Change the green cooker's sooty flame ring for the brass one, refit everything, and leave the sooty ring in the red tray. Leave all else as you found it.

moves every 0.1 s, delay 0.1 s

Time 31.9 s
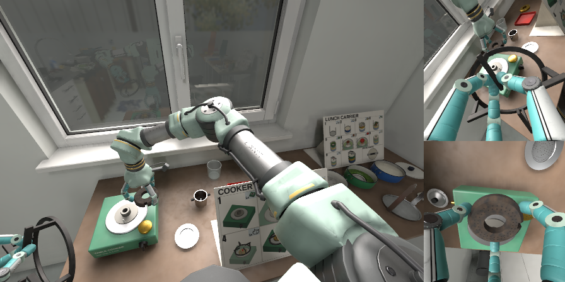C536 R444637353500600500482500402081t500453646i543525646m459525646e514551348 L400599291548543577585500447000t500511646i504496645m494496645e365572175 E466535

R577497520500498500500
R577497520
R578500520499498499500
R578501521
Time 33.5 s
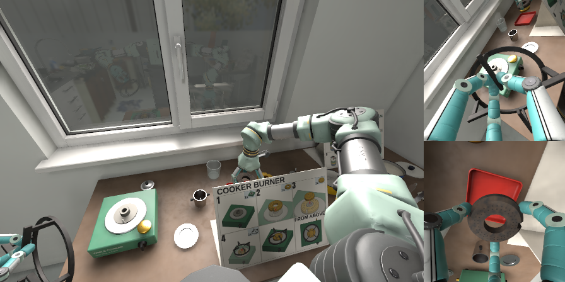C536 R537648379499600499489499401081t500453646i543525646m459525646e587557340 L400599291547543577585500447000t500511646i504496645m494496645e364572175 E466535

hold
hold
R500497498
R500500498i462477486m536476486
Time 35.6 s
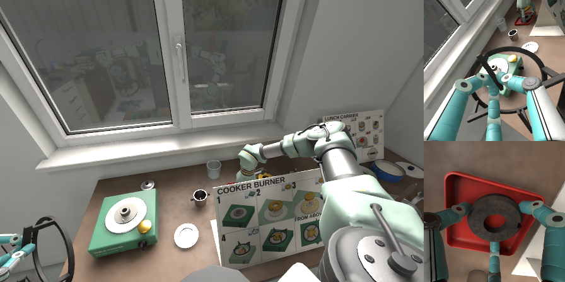C536 R537672379500600500489500401084t500450646i545525646m458525646e580569344 L400599291547543577585500447000t500511646i504496645m494496645e364572176 E466535

R502501499t500497500i503502500m497502500
R502498499t500496500i504502500m496502500
R501489499i504503501m495502501
R501476499m495501501
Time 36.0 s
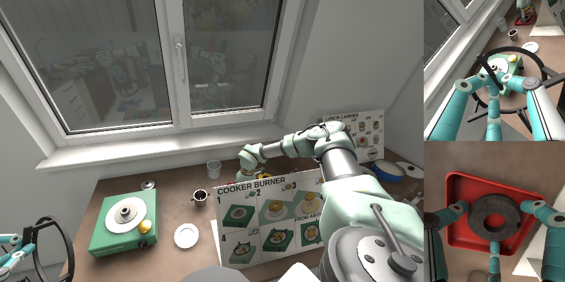C536 R537672379500600500489500401090t500447646i547527646m456527646e580569343 L400599291548543577585500447000t500511646i504496645m494496645e364572175 E466535

R501456498i499500500m498500500e510476498
R503441499500498500500
R509434503500492500500m501500500
R519436511500484500500m501500500
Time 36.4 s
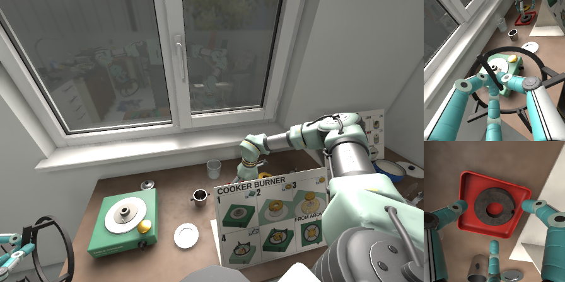C536 R538654379500600500492500400093t500446646i547527646m453527646e586559341 L400598291547543577585500447000t500511646i504496645m494496645e364572175 E466535

R531451523500471500500
R542468533500461500500
R548485539499454500500
R551495541500452500500
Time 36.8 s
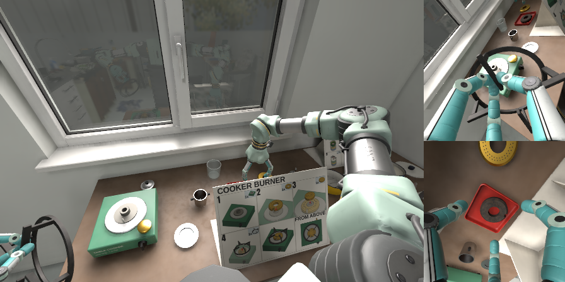C536 R550641389500600500531500405092t500446646i547527646m453527646e591555338 L400598291547543577585500447000t500511646i504496645m494496645e364572175 E466535

R550504539500453499500
R547516535501456499500
R539526527501463499500
R525532516501476500500
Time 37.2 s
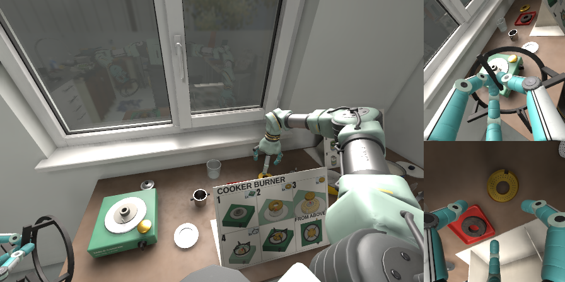C536 R566645402500600500574500433092t500446646i547527646m453527646e587558340 L400598291547543577585500447000t500511646i504496645m494496645e364572175 E466535

R513528506501488500500
R504517501
hold
hold
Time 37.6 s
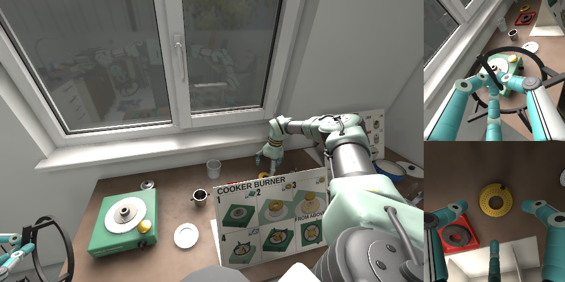C536 R570653403500600500581500441092t500446646i547527646m453527646e585563341 L400598291547543577585500447000t500511646i504496645m494496645e364572175 E466535

hold
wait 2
R499499498
hold
hold
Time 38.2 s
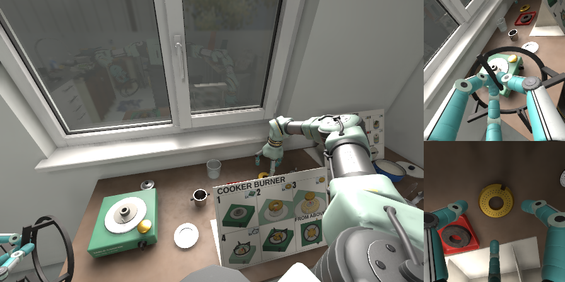C536 R569653404500600501581500441092t500446646i547527646m453527646e585563341 L400598291547543577585500447000t500511646i504496645m494496645e364572175 E466535

hold
R501513499t500497500i502501500m498501500
R503528499499500500500t500496500i503502500m496502500
R503541498
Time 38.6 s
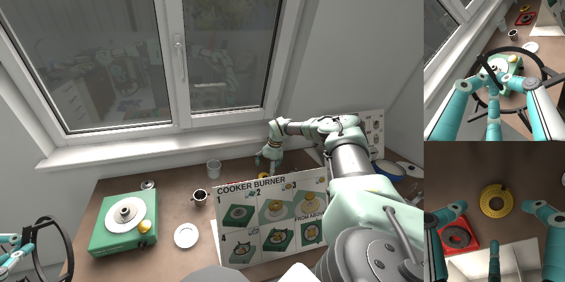C536 R570655404500600501581500441094t500445646i548528646m453528646e584563341 L400598291547543577585500447000t500511646i504496645m494496645e364572175 E466535

R502543498
R501538498
R500529498i501500500
R500517498
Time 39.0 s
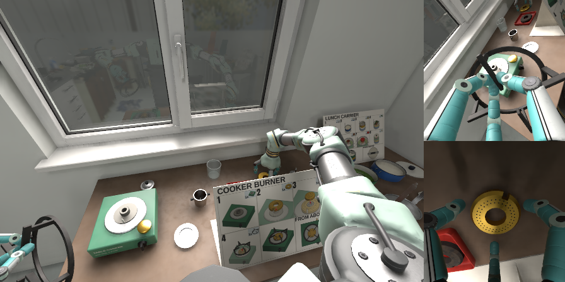C536 R570671403500600499581500441100t500442646i550529646m450529646e577575343 L400598291547543577585500447000t500511646i504496645m494496645e364572175 E466535

hold
R500502497
hold
hold
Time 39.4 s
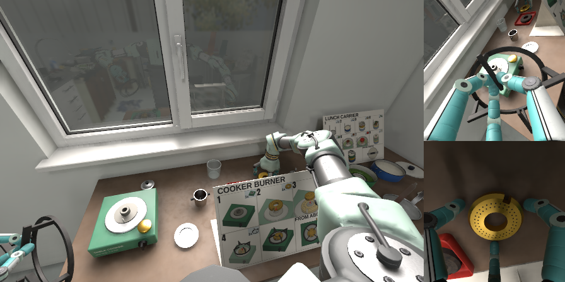C536 R570672404500600500581500441099t500442646i551529646m450529646e576577344 L400598291547543577585500447000t500511646i504496645m494496645e365572176 E466535

Rt500504501i495498501m504497501
Rt500505500m505497500
Ri495497500
hold
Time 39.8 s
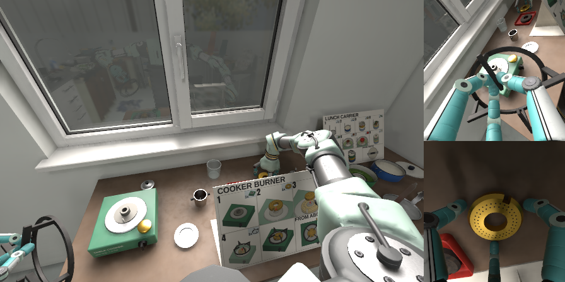C536 R570672404501600500581499441096t500446647i550528646m451528646e576576344 L400598291547543577585500447000t500511646i504496645m494496645e364572176 E466535

Rt500502500m505497500
Ri494497501m505497501
Rt500497501
Rt500496500m505497501
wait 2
R499502499i495498500
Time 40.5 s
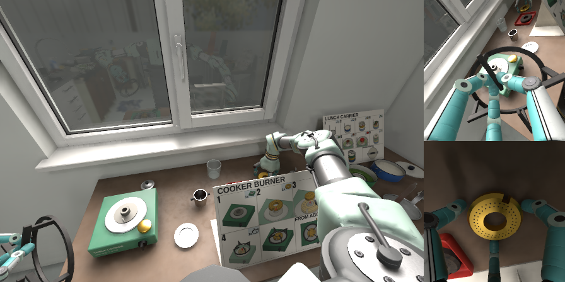C536 R570672404501600499580499441093t500443646i547527646m454526646e576577344 L400598291547543577585500447000t500511646i504496645m494496645e364572176 E466535

hold
Ri499500500
Rt500507500i492496500m508495500
Rt500520499i477487497m523487496
Rt500531495i463479490m536479489
Rt500529493i462478487m536479486
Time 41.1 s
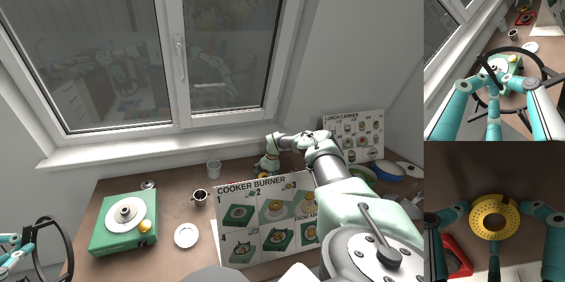C536 R570672404501600499580499441082t500450647i544525646m459523646e576577344 L400598291547543577585500447000t500511646i504496645m494496645e364572176 E466535

Rm535480487
hold
Rt500527494
R500501499
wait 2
R500500498
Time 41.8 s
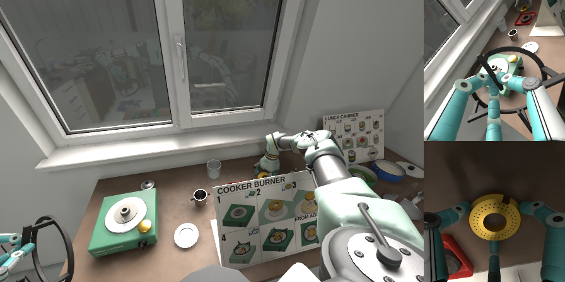C536 R570672404501600500580499441081t500451646i543526646m460523646e576577344 L400598291547543577585500447000t500511646i504496645m494496645e364572176 E466535

R500492498
R501481498
R501464499
R501453498
R499453497
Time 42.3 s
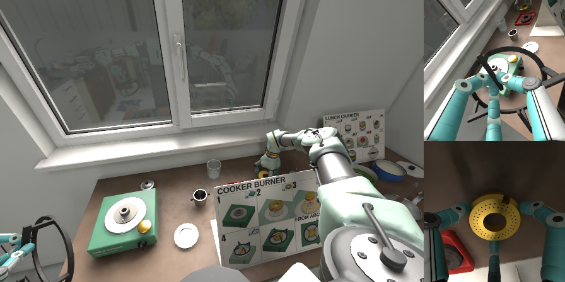C536 R570668403500600500581500441081t500451646i543526646m460523646e579573342 L400598291547543577585500447000t500511646i504496645m494496645e364572175 E466535

R500461496
R500476497
Ri463477488m535481488
hold
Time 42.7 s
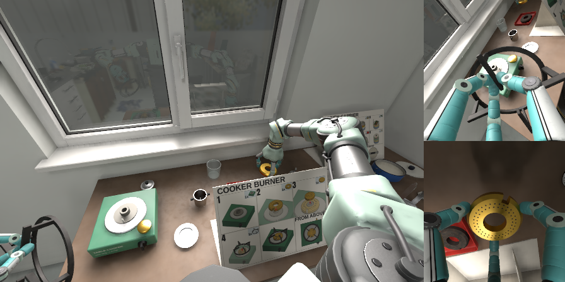C536 R570654403500600500581500441081t500451646i543526646m460523646e585564341 L400598291547543577585500447000t500511646i504496645m494496645e364572175 E466535

hold
hold
R498484498
R493471496500503500500
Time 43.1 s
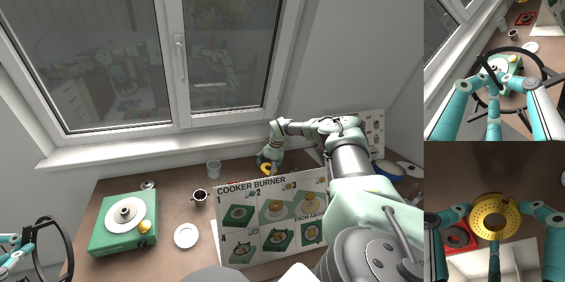C536 R570654403500600500581500441081t500451646i544525646m460523646e585564341 L400598291547543577585500447000t500511646i504496645m494496645e364572175 E466535

R477460490500510500500
R459461482500518500500
R442470475500526499500
R433481470500531499500
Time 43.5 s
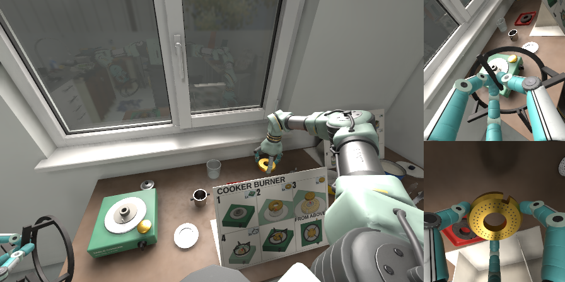C536 R561643400500600500572500431081t500451646i544525646m461523646e588557339 L400598291547543577585500447000t500511646i504496645m494496645e364572175 E466535

R429491469500533500500
R427496470500534500500
R425497471500534500500e465496517
R423496470500534500500
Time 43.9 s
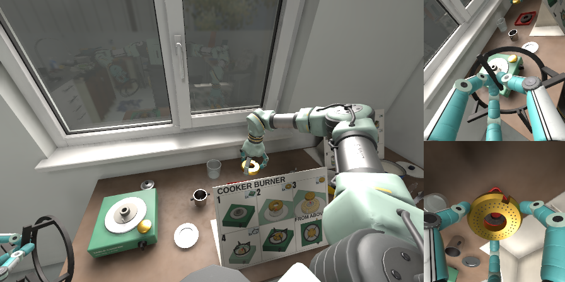C536 R541640391501600500545500411081t500451646i544525646m461523646e584555342 L400598291547543577585500447000t500511646i504496645m494496645e364572175 E466535

R422497470500534501500
R423499469500535501500
R424499469500535501500
R424497468500535500500
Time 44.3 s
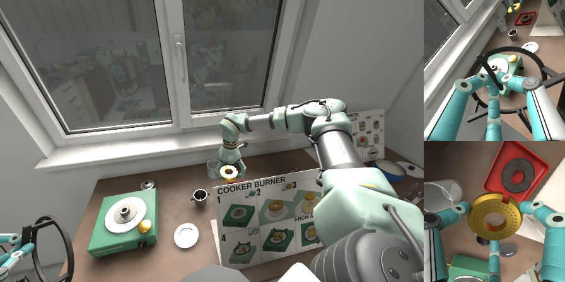C536 R511640381500600500502500400081t500451646i544525646m461523646e566555349 L400598291547543577585500447000t500511646i504496645m494496645e365572175 E466535

R425496469500534500500
R425497469500534500500
R426498470500534501500e435506505
R426498470500534501500
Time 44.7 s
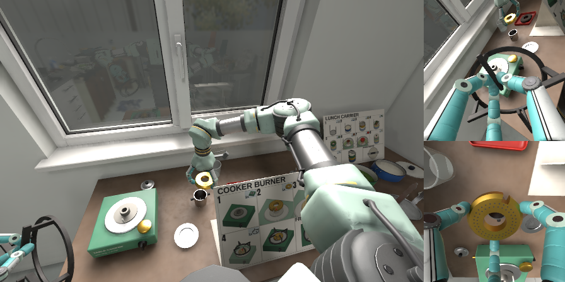C536 R485639370501600500462500407081t500451646i544525646m461523646e546557352 L400598291547543577585500447000t500511646i504496645m494496645e365572175 E466535

R426497470500534501500
R426499469500534500500
R426499469500534500500i463476487m534481488
R428500470500534500500
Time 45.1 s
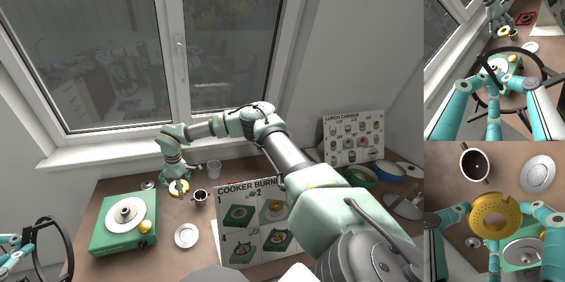C536 R459640361501600500429500430081t500451646i544525646m461523646e523560350 L400599291547543577585500447000t500511646i504496645m494496645e365572175 E466535

R428499470500534501500
R428498470501534501500
R432499472501532501500
R438500476501529501500
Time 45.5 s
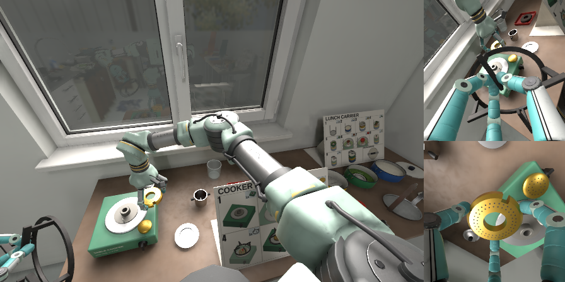C536 R434640351501600499407500463081t500451646i544525646m461523646e499564342 L400599291547543577585500447000t500511646i504496645m494496645e365572175 E466535

R453504482500522501500
R467508487500515501500
R483506493500508501500
hold
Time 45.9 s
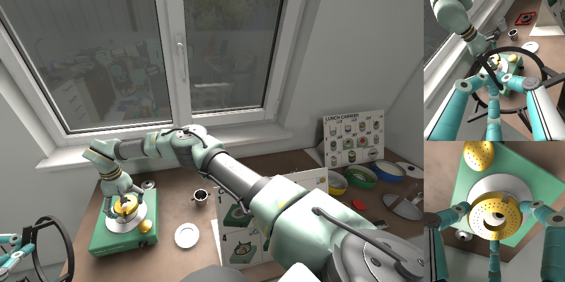C536 R418642345500600499401500488081t500451646i544525646m461523646e485568332 L400599291548543577585500447000t500511646i504496645m494496645e366572175 E466535

R500499499
hold
hold
R502498499501500500500
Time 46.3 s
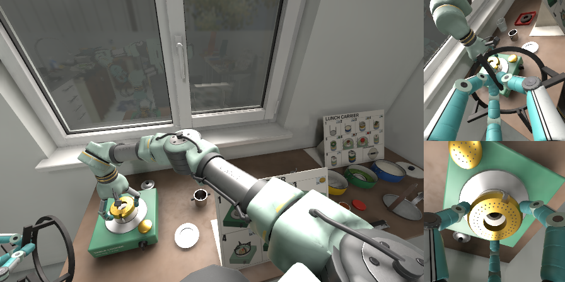C536 R416643345500600499401500490081t500451646i544525646m461523646e484568331 L400599291548543577585500447000t500511646i504496645m494496645e365572175 E466535

hold
R502501501i462477487
R501508503500502500500
R500513504
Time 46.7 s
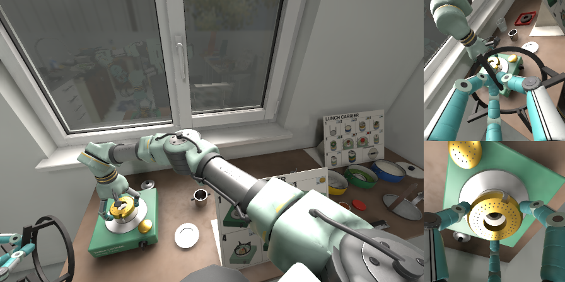C536 R416644345500600500401500490081t500451646i544525646m461523646e484569331 L400599291548543577585500447000t500511646i504496645m494496645e365572175 E466535

R500514502
R501512500
R502511499
R502510499501500500500
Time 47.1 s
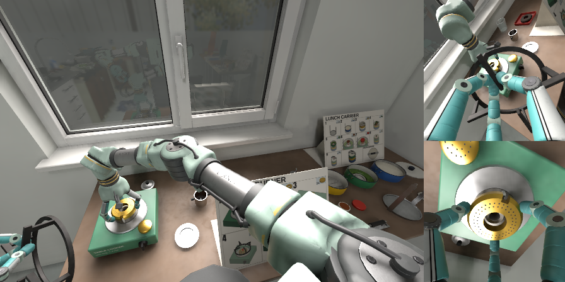C536 R415649346500600500400500491081t500451646i544525646m461523646e482573329 L400599291548543577585500447000t500511646i504496645m494496645e365572175 E466535

R502510499
R502508498
hold
hold
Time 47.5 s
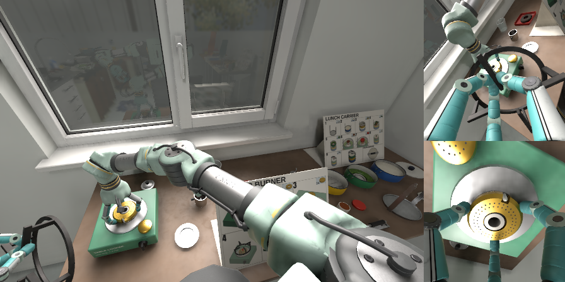C536 R415652346500600501400500492081t500451646i544525646m461523646e482575328 L400599291548543577585500447000t500511646i504496645m494496645e365572175 E466535

hold
R502501499t500514498i480488496m518490496
R502502498t500500501i500500501m500500501
R502501498t500499500i501501500m499501500
R502500499t500498500i502502500m498502500
R502499499t500497500i503501500m498502500
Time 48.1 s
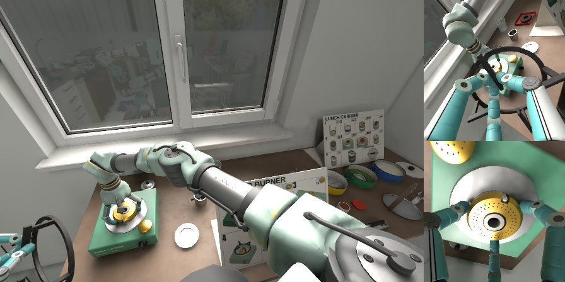C536 R415653346500600501400500492084t500449647i546526646m459524647e481575328 L400599291548543577585500447000t500511646i504496645m494496645e365572175 E466535

R502495498t500493500i506504500m491505500
R502484498t500492500
R504472497t500496500i503502500
R514469490
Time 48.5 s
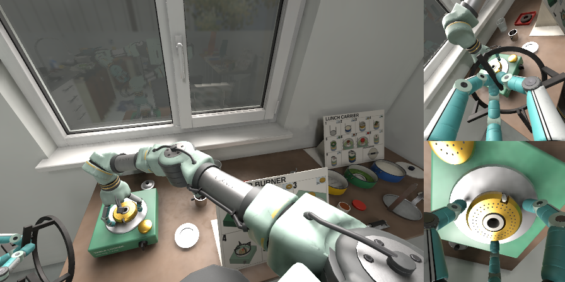C536 R415651346500600501400500491100t500441647i551529646m452528647e482572329 L400599291548543577585500447000t500511646i504496645m494496645e365572175 E466535

R526474482i499500500
R538481475499500500500
R548488470
R553494468
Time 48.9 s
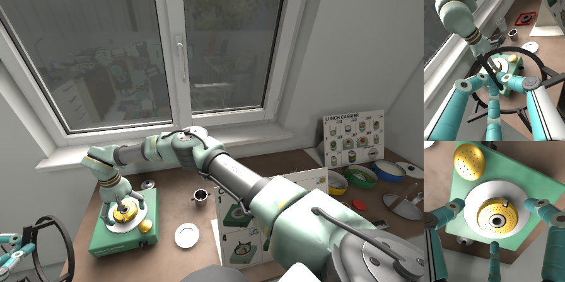C536 R423642340500600501400500491101t500441647i551529646m450529646e495566339 L400599291548543577585500447000t500511646i504496645m494496645e365572175 E466535

R549498473499500500500
R537500480
R522500489
hold
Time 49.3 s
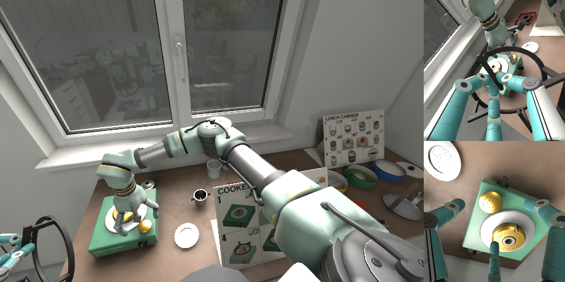C536 R438642331500600500400500491100t500441647i551529646m450529646e506566345 L400599291548543577585500447000t500511646i504496645m494496645e365572175 E466535

hold
hold
hold
hold
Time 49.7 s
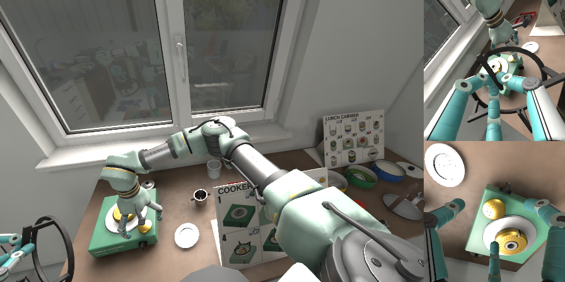C536 R439642331500600500400500491100t500441647i551529646m450529646e506566345 L400599291548543577585500447000t500511646i504496645m494496645e365572175 E466535

hold
R502499500
hold
R502499500
hold
R502499500
hold
R502499500t500502500i498499500m502498500
R502508499t500510500i491494500m509494500
R502520499t500512500i489494500m511493500
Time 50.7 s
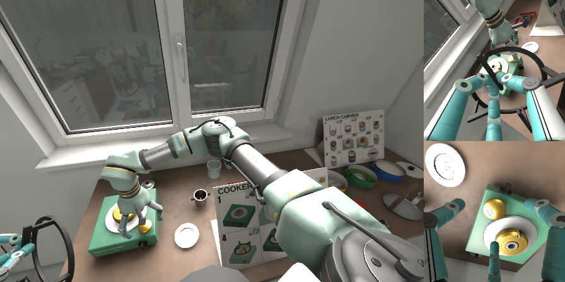C536 R439642331500600500400500491099t500442647i550529646m451529646e506566345 L400599291548543577585500447000t500511646i504496645m494496645e365572175 E466535

R502528499500500501500i489494500m511494500
R502528499t500506500i490494500m509495500
R502519500t500504500i496497500m504498500
Rt500504500i496497500m504498500
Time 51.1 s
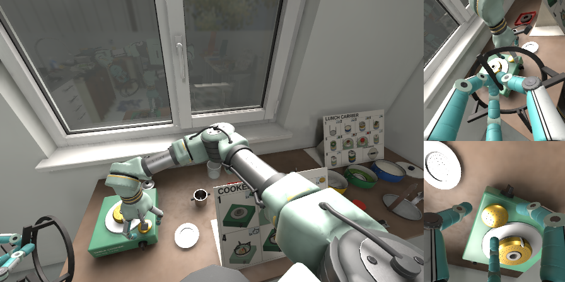C536 R440651331500600500400500492072t500454647i537522646m463521646e506573344 L400599291548543577585500447000t500511646i504496645m494496645e365572175 E466535

Rt500505500m502499500
Rt500502500i497499500m503498500
R502499499t500510498i487493497m513493497
Rt500501500i499499500m501499500
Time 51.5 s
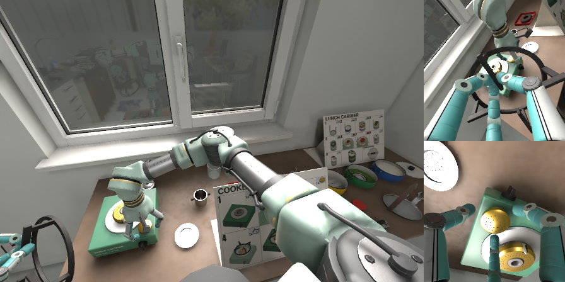C536 R439653331499600500400499491065t500458647i535520646m466520646e506573344 L400599291548543577585500447000t500511646i504496645m494496645e365572175 E466535

Rt500501500i500500501m500500501
Rt500503501i498499502m502499502
Ri497498500m503498500
Ri495497500m505497500
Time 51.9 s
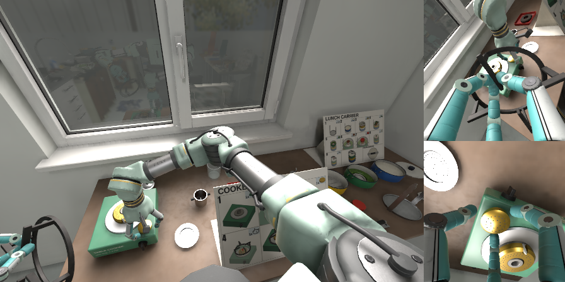C536 R440653331499600500400499491055t500463647i530518647m470518647e506573344 L400599291548543577585500447000t500511646i504496645m494496645e365572175 E466535

Rt500505500i495497500m505497500
Rt500505500
Rt500505500i500500499m500500499
Rt500501500i498499499m502499499
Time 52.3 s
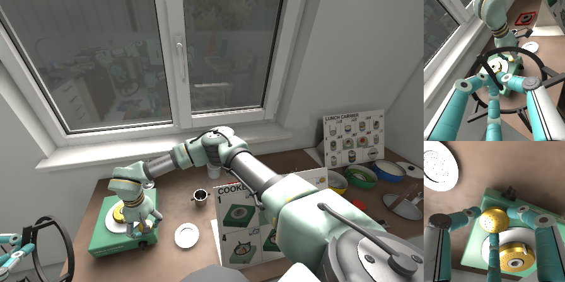C536 R440653331499600500400499491046t500468647i527515647m474515647e506573344 L400599291548543577585500447000t500511646i504496645m494496645e365572175 E466535

Rt500506498i491495497m509495497
Rt500510496i484491494m516491494
Rt500513495i481489492m519490492
Ri482490493m518491493
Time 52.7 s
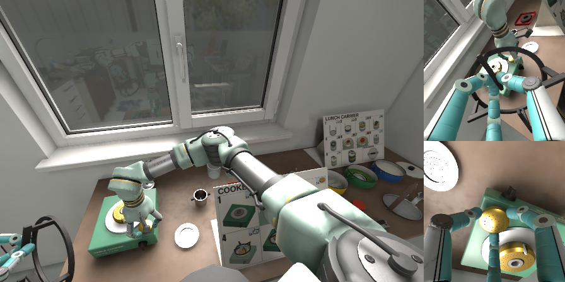C536 R440653331499600500400499491042t500470646i526514646m475514646e506574344 L400599291548543577585500447000t500511646i504496645m494496645e365572175 E466535

hold
R501498499m517491493
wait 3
R502484499
R500471500
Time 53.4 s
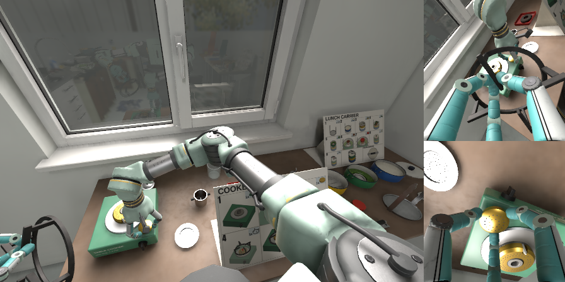C536 R440652330500600500400499491042t500471646i525514646m475514646e506573344 L400599291548543577585500447000t500511646i504496645m494496645e365572175 E466535

R486462509
R469466520
R455478529
R449491532
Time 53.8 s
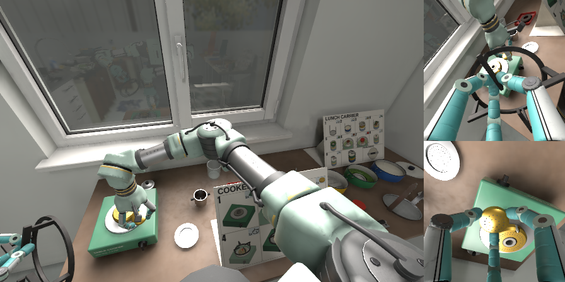C536 R433642335499600500400499491042t500471646i525514646m475514646e503567344 L400599291547543577585500447000t500511646i504496645m494496645e365572175 E466535

R454499529
R463501523501500500500
R478500514
R490499506
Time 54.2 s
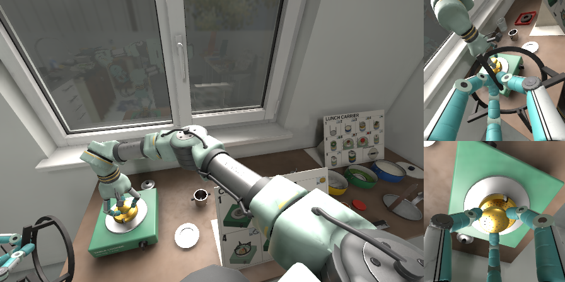C536 R418642344500600499400500491042t500471646i525514646m475514646e488567334 L400599291548543577585500447000t500511646i504496645m494496645e366572175 E466535

hold
R502499500
hold
hold
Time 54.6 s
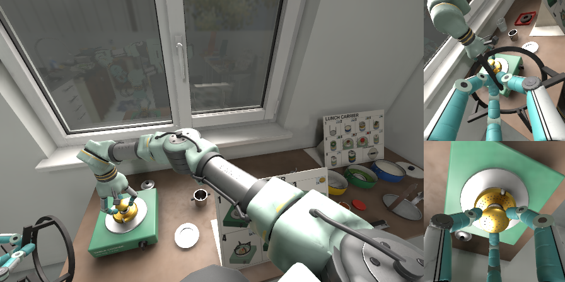C536 R416642345500600500400500491042t500471646i525514646m475514646e484568332 L400599291547543577585500447000t500511646i504496645m494496645e365572175 E466535

hold
R501504499i482491492m517492493
R500509499
R501512499
